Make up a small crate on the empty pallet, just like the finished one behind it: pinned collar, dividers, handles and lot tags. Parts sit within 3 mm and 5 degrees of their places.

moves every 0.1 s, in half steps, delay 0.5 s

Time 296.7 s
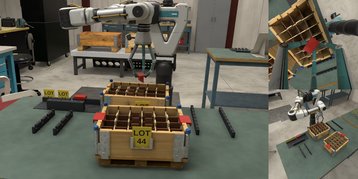C518 R518583543500600500594500535033t500469700i513515697m487514696e432519558

R545520482499522498500m496498501e557632496
R531526490499516498500i503498500e549650511
R519536494e527598514
R509538498i502498500e506540510
R504526502498502501500m498499500e494506505
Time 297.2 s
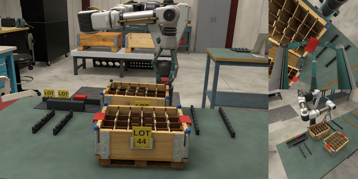C518 R543585532500600500600500496041t500469700i519516699m480516699e456524542

Re491496502
R501502502
Rm500498500
Ri500498500m501497499
Ri499498500
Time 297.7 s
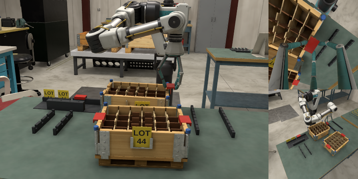C518 R547592531501600500599499488042t500469700i520515699m478516699e462542544

R500502503500502500500i500498500m500498500e497512505
R495506504500504500500i500498500e496524511
R493510504e493528514
R494512502i501498500
R497516503m499498500
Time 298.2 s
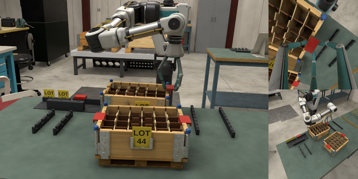C518 R546593531501600500599499488042t500469700i520515699m478515699e461542544

R500518503
R503518503
R503516503i502499500
hold
R503504503
